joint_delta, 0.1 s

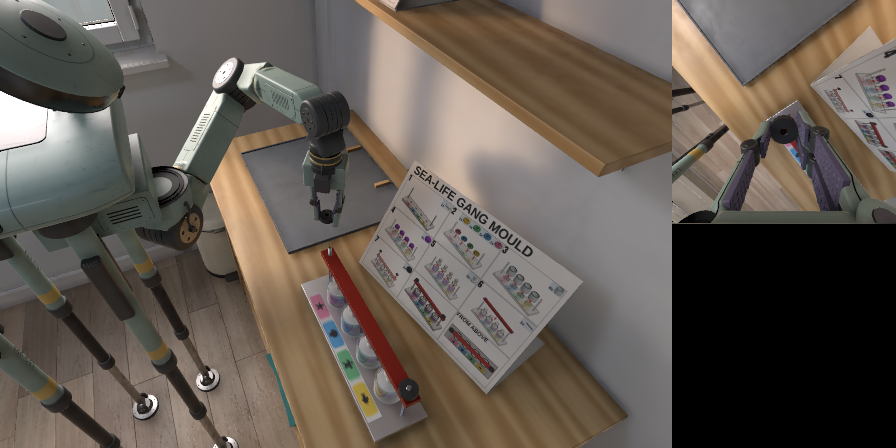R joints -45 118 62 115 52 101 -137, 549 -141 209, -1 1 -100, 83 -56 -1, 31. Torso joints 616. Base. Camera 308 -755 853, 27 64 -72, 92 -40 -1

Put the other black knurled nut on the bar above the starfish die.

R551504525514511467351496
